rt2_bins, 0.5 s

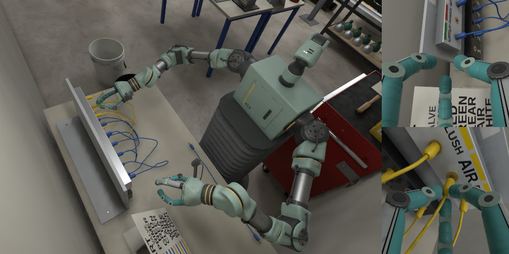R 636 -402 186, 95 0 -31, 15 -86 48, 11, tips 0 -13 146, 12 7 147, -12 7 147. L 614 75 295, 52 -69 -50, -85 -41 -32, 26, tips 0 21 147, 18 -10 146, -18 -11 147. Base. Camera 787 238 1018, -44 -35 -83, -81 55 20

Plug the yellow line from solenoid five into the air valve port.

0 132 129 131 128 128 128 254 128 130 128 126 127 128 130 127 128 128 128 128 128 128 128 207 128 128 128 128 128 128 128 128 128 128 128 128
